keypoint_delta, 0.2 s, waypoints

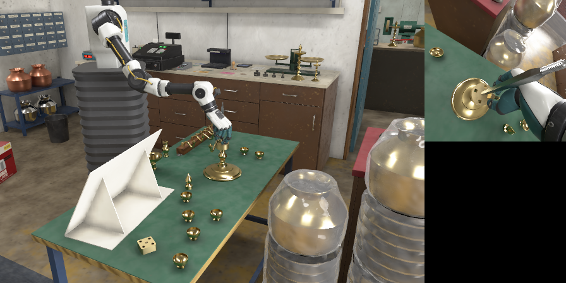R 33 566 1457, -10 98 17, 85 18 -49, 20, tips 16 28 125, 21 63 125, 3 63 125, -9 38 59, -21 38 54. Base. Camera 740, 0 37 93, 100 1 0

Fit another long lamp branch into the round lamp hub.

R495474492496500501506501499t500499500i500500500m499500500r500500500l500500501 B500500500
